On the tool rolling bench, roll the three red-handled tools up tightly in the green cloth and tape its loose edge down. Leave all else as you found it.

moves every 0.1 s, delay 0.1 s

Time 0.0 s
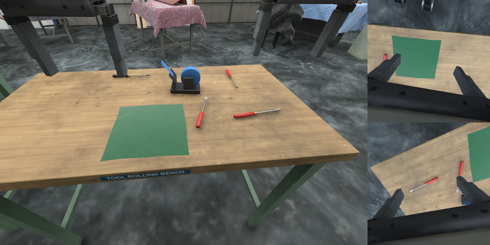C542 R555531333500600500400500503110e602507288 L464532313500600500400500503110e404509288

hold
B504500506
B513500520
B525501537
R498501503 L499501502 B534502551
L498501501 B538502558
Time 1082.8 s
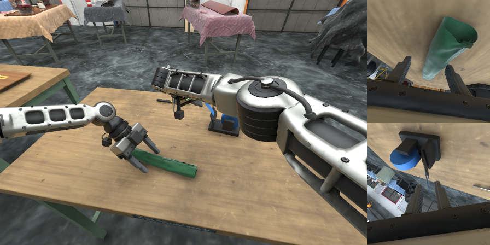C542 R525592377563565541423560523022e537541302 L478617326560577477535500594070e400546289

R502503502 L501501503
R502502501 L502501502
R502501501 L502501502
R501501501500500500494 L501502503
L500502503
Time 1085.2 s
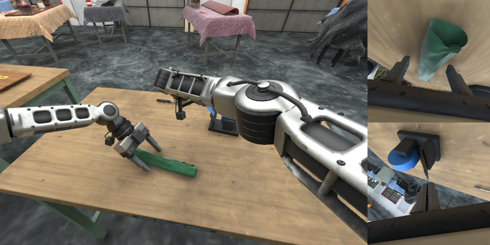C542 R526593378563565541423560523001e537542301 L479618328560576478534500594076e402547290

R503498499503500509500
R505497499503500511500
R504497498503500511500
R504498498503500511500
R505499499503500511500e527492503
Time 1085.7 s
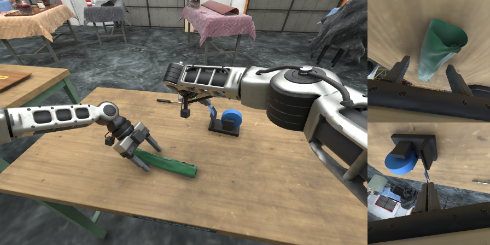C542 R528592377550574546413543525001e554537305 L479618328561576478534500594076e402547290

R505499499503500511500
R505499498503500512500
R506499498504500512500
R506499498504500511500
R505500498503500511500
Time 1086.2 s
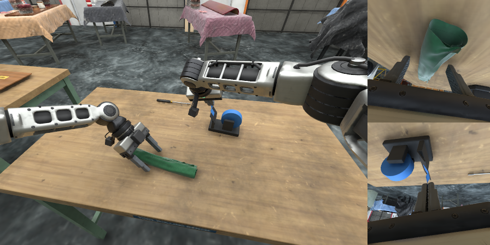C542 R531591376533580551406521527001e570535305 L479618328560576478534500594076e402548290

R505500498503500511500
R505499499503500509500
R505499499502500507500
R505499499501500505500
R505500499501500504500
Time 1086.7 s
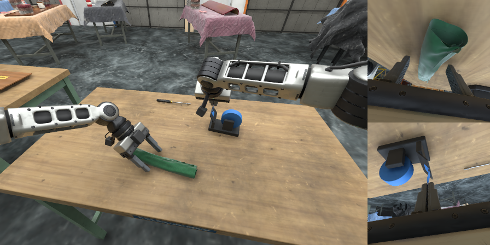C542 R534591375520582554404505528001e581536303 L479619328560576478534500594076e403548290

R504499499501500505500
R504498499502500505500
R504498499502500505500
R503498499501500505500e510496497
R504497498e508495497 Le500500501
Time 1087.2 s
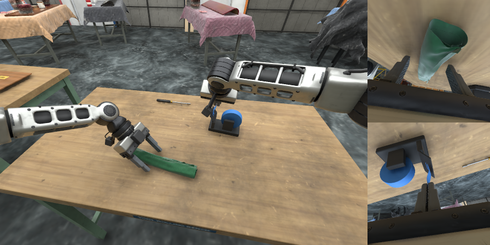C542 R536589375512582556404495528001e587535301 L479618328560576478534500594076e402547290

R505496498
R505493498
R504493498
R504491499
R504491499
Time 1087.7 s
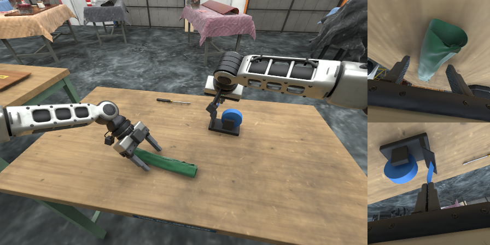C542 R539586374512582556404495528001e590533300 L479618328560576478534500594076e402547290

R503495500
hold
R500500500
hold
R500499500
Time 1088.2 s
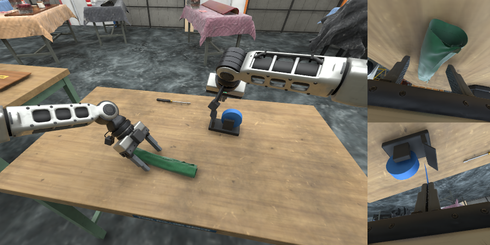C542 R539585374512582556404495528001e590533300 L479618328560576478534500594076e402547290

R500495497
R500490494
R500488492
R500490492
R498493492
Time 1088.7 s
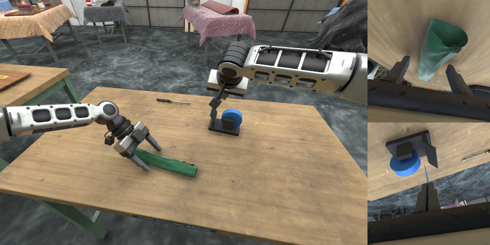C542 R539580371512582556404495528001e592531299 L479618328560576478534500594076e402547290

R497495491500499500500
R494497490500494499500
R492499490501488498500
R489501490501485498500
R487503490500484499500e506499497
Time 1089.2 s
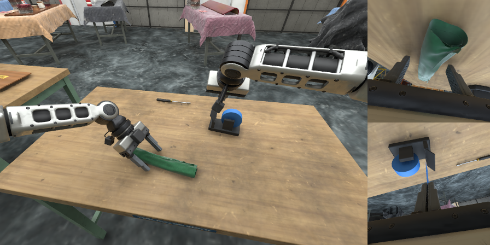C542 R536579365505581558401497513001e595530297 L479618328560576478534500594076e402547290

R484503490499484499500e503497498
R482503490500485498500
R479503490500485498500
R478502489500485498500
R477504488500485498500
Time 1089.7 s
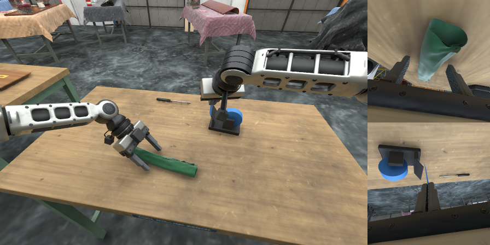C542 R525580359491581557401500483001e596529297 L479617328560576478534500594076e402546290

R477504489501485498500 L500501500
R477504489500484498500
R479505489500484498500
R480504489500485498500
R481504488500485498500e496498502
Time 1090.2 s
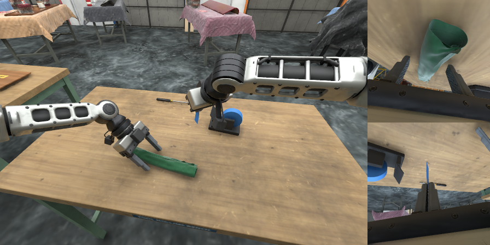C542 R513582353478582553411505455001e593530299 L479617328560576478534500594076e402546290

R482503487501486499500
R483502487501487499500
R484504486501487499500
R483504486501487499500
R483504485501488499500
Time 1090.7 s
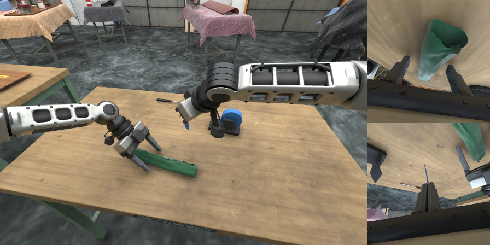C542 R504584345466581548425508434001e591531300 L479618328560576478534500594076e402547290

R483504484501488499500
R484504485501488499500
R484504486501488499500
R484504487501487499500
R484505488501487499500e492499503
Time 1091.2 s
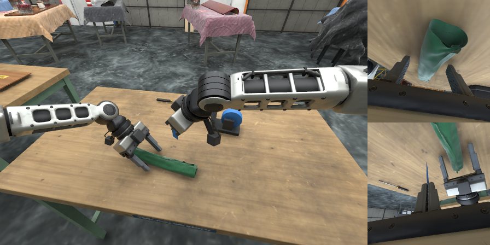C542 R495587337458581540443511419001e588533301 L479618328560576478534500594076e402547290

R484505489502488499500e492499503
R485505490502488500500e493501503
R487506492501487499500
R488505496501488499500
R489505498501493499500
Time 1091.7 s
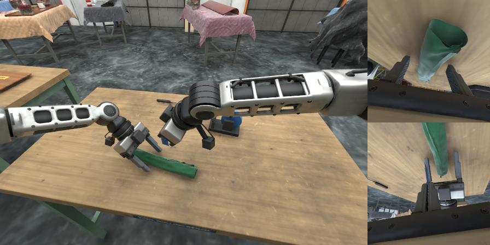C542 R487591332451581532464514408001e584534302 L479619328560576478534500594076e403547291

R490505500
R491506500501500500500
R491507500
R492507501501500500500
R492507501502500499500
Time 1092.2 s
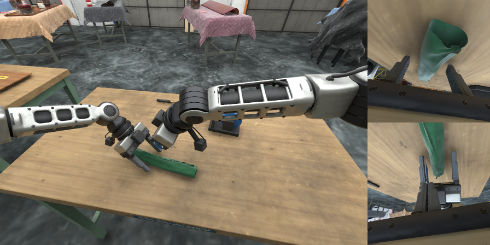C542 R482594332450581532466516407001e579536304 L479619328560576478534500594076e403547291

R493508501
R494508502
R496505501
hold
hold
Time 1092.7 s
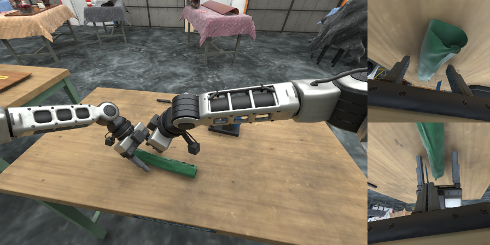C542 R479597332451581533466517408001e576538304 L479619328560576478534500594076e403547291

hold
R500505500501500500500 L500500500500500500503
R500510500
R500512500 L500501500500500500494
R501511501 L500501500500500500493
R501509500
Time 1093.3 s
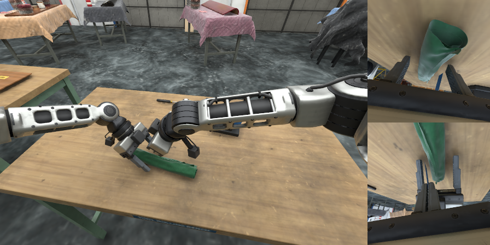C542 R479602333451580534466518408001e575541304 L479619328560576478534500594072e403547290

R500508500 L501500501
R500507500501500499500
R500506499 L500500500500501500497
R500504499 L500500500500500500507
R500502499 L500501500500500500500
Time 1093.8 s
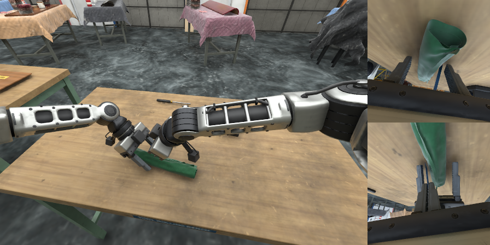C542 R479605332452580535466519408001e575543304 L479619329560576478534500594069e403547291

R500501499
R500501499501500500500 L500500501500500500497
R499500499 L500500501
R499500498
R499500497501500500500
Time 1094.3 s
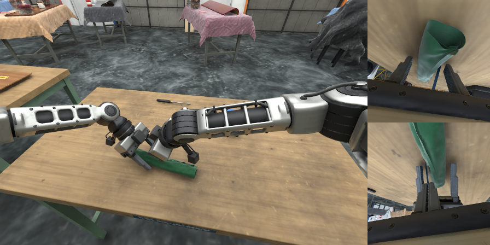C542 R479606332452580535466520408001e575544304 L479619329560576477535500594066e403548291

R499500497
hold
L500500500500500500503
L500500500500500500503
L500500500500500500497
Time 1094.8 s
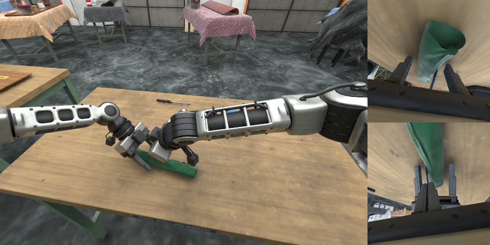C542 R479606331452580536466521408001e575544304 L479619329560576477535500594069e403548291

hold
hold
L500500500500500500482
hold
L500501500
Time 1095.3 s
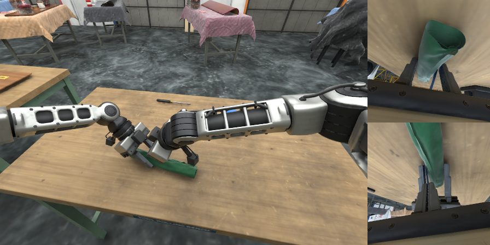C542 R479606331452580536466521408001e575544304 L479619329560576477535500594046e403548291

hold
L500500500
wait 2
L500500500500500500497
hold
L500500499500500500497
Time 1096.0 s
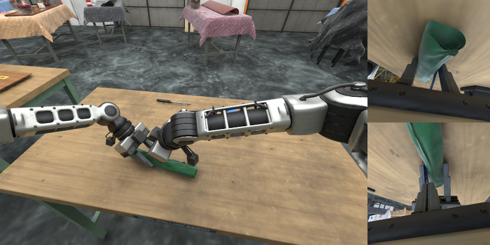C542 R479606331452580536466521408001e575544304 L479619329560576477535500594043e403548291

hold
L500500500500500500497
hold
L500500500500500500497
hold
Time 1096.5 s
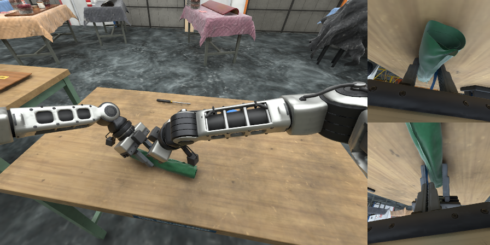C542 R479606331452580536466521408001e575544304 L479619329560576477535500594034e403548291

L500500500500500500497
hold
hold
hold
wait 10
R500501498504500498500e495497502
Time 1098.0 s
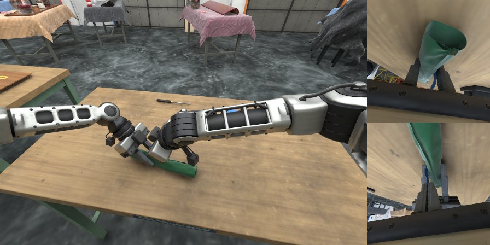C542 R479606331452580536466521408001e575544304 L479619329560576477535500594032e403548291

R499501497507500496500
R498500497508500496500
R499500498509500497500
R499502496509500497500
R499501496508500497500
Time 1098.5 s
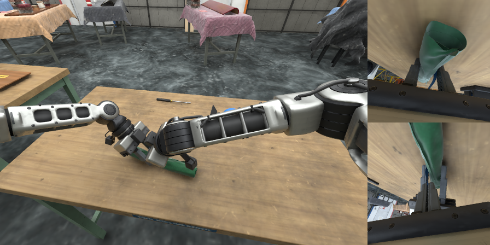C542 R478605329457576548467537413001e571543305 L479618329560577478535500594032e403547291

R499501497508500497500
R499501497508500497500
R498501497507500497500
R498502497507500497500
R499503497507500497500
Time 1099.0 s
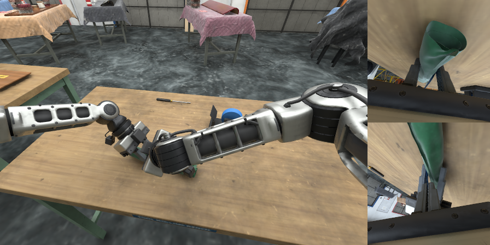C542 R477605328461571559470551419001e567545305 L479618329560576477535500594032e403547291

R499502498508500497500
R499502498508500497500
R498503497507500497500
R499502498
hold
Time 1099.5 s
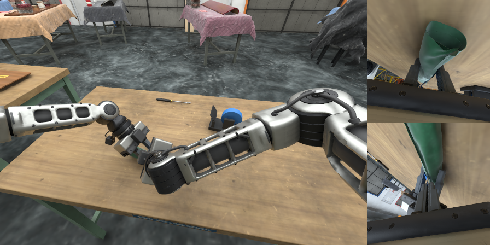C542 R477607326464565567472561426001e563547305 L479618329560576477535500594032e403547291

hold
L500500500500500500509
L499500499
hold
hold
L500500501500500500509
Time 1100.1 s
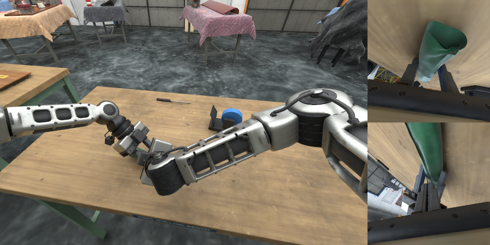C542 R477607326464565567472561426001e563547304 L479618328560576478535500594041e403547290

L499500501
L498500500
L497499500
L496499501
L494500503
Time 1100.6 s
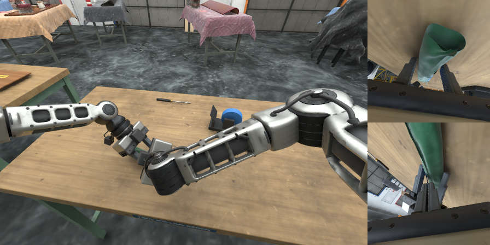C542 R477607326464565567472561426001e563547305 L478618329560576477535500594050e402547290

L492501503
L490501503
L489500504e498497499
L488500505e499497499
L491500504
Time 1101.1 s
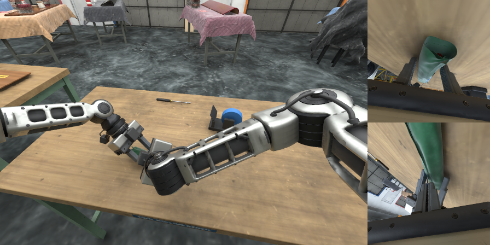C542 R477607326464565567472561426001e563547304 L473618330560576477535500594050e401546289

L496500502
hold
hold
hold
L500500500500500500497
hold
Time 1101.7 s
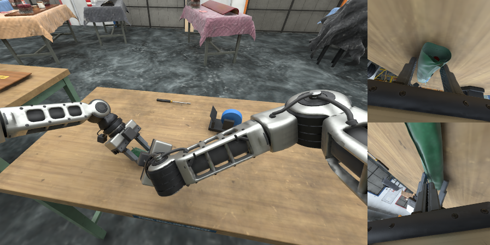C542 R477608326464565567472561426001e563548304 L471619331560576478535500594050e401547289

L500501500500500500497
hold
L500500500500500500497
hold
L500500500500500500497
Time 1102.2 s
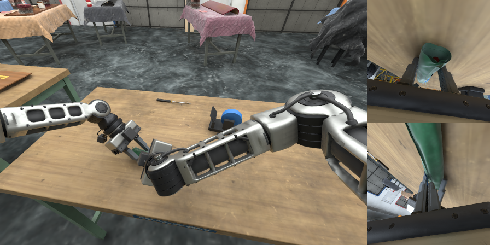C542 R477608326464565567472561426001e563548304 L471619331560576477535500594041e401547289

hold
hold
hold
L500500500500500500497
hold
L500500500500500500497
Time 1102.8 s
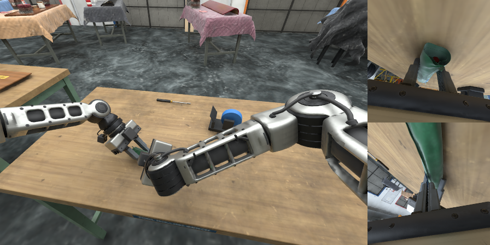C542 R477608326464565567472561426001e563548304 L471619331560576478535500594035e401547289

hold
L500500500500500500497
hold
hold
L500500500500500500496
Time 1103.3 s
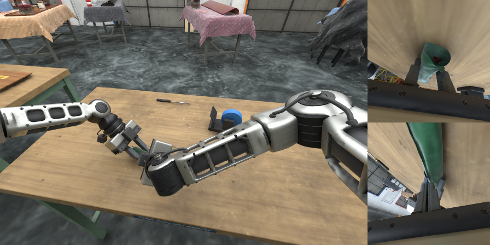C542 R477608326464565567472561426001e563548304 L471619331560576478535500594032e401547289

L500500500500500500509
hold
hold
hold
hold
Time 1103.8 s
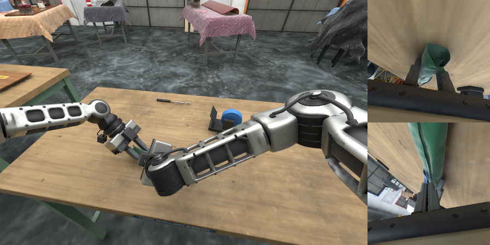C542 R477608326464565567472561426001e563548304 L471619331561576478534500594031e401547289

hold
hold
hold
hold
hold
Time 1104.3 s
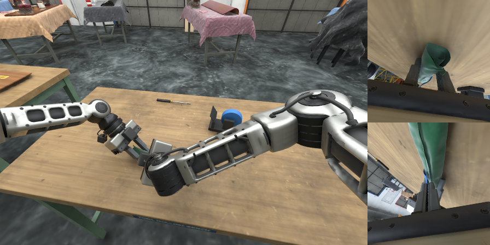C542 R477608326464565567472561426001e563548304 L471619331560576478535500594031e401547289

hold
hold
hold
hold
hold
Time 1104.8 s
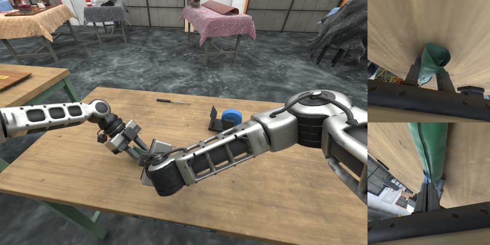C542 R477608326464565567472561426001e563548304 L471619331560576478535500594031e401547289

hold
hold
hold
L500500500500500500497
L500500500500500500496
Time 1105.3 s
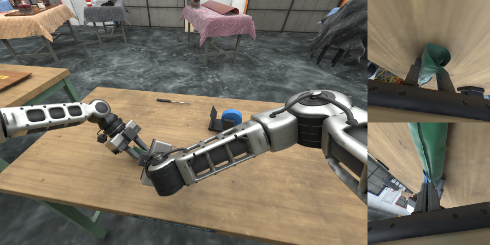C542 R477608326464565567472561426001e563548304 L471619331560576478535500594030e401547289

L500500499500500500490
L500500501501499499515
hold
L500503499501499500497
L500500500501499500497
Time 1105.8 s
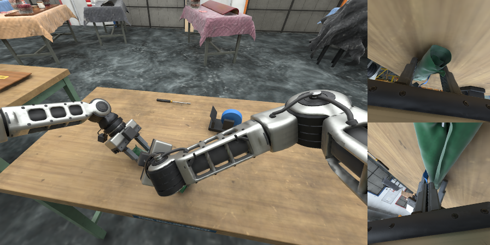C542 R477608326464565567472561426001e563548304 L471619331560576476535501594046e401548289

L500500501501499500497
L500500501501500500497
hold
L500500500500500500497
hold
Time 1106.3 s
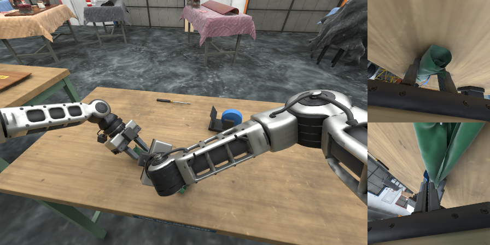C542 R477608326464565567472561426001e563548304 L471619331560576478535500594033e401548289

R500499501497500501500 L500500500500500500497
R501498503492500503500
R501498504490500504500
R501499504489500505500
R501499503489500505500
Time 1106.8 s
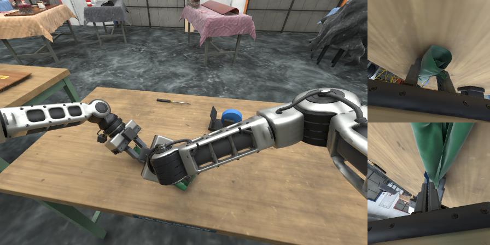C542 R477607328461570559470551419001e567546304 L471619331560576478535500594031e401548289

R502499504488500504500
R502499504488499504500e509491500
R502499505488500505500
R502499506488500505500
R502499505487500505500
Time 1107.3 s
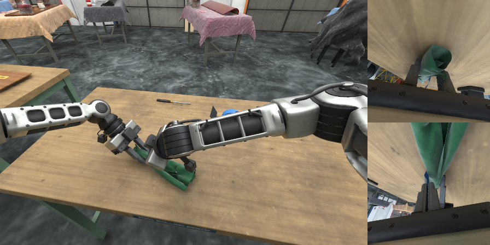C542 R478607330455579542466528410001e573544304 L471619331560576478535500594031e401548289

R502499504487500505500
R501499502488500505514
R501499501491500504507
hold
hold
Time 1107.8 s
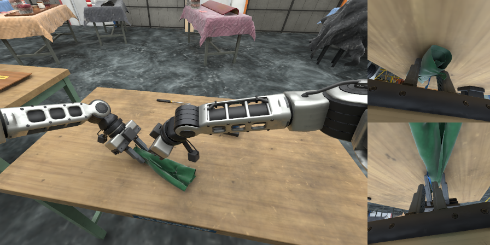C542 R479606332448582525465507407007e576543304 L471619331560576478535500594031e401548289

R499500500500500500509
hold
R500500500
hold
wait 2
R501499500
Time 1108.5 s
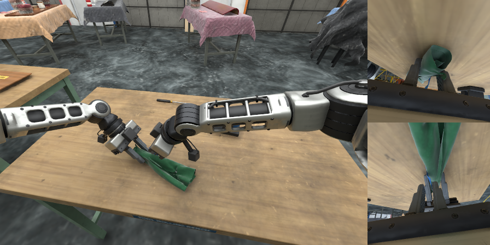C542 R479606332448582525465507407016e576543304 L471619331560576478535500594031e401548289

R502498499
R502497499
hold
R501498500
R502497500
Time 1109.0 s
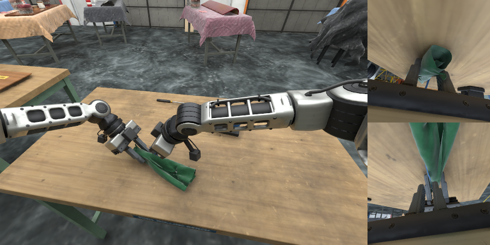C542 R479605331448582525465507407016e577542304 L471619331560576478535500594031e401548289

hold
hold
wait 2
R501496499500500499504
R503493498
R505492498499500499500
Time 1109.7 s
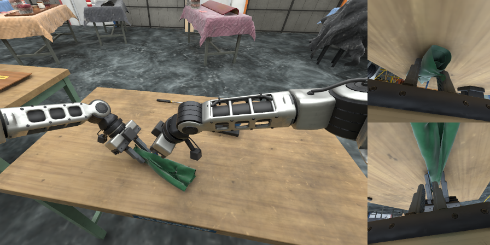C542 R480603331449582526465507407020e578541304 L471619331560576478535500594031e401548289

R506492499
R506493499499500499500
R505494499
R505496499499500499500
R506497498498500499504
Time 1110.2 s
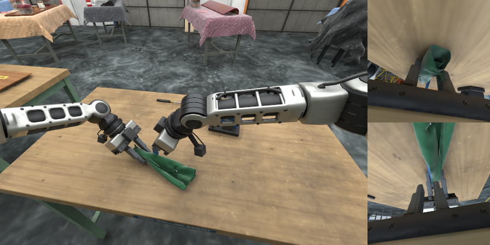C542 R483600330450583524465506407020e580538303 L471619331560576478535500594031e401548289

R507498497497501497500
R508499496497501495500e498490501
R508500494496501493500
R508500492495502493500
R508501491496502493500
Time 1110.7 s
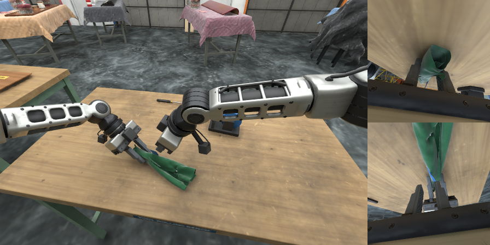C542 R487599328458589520464503407024e580534304 L471619331560576478535500594031e401548289

R507501489496502493500
R507500489496502493500
R507500490496502494505
R507501490495502494500
R507501490495501493500
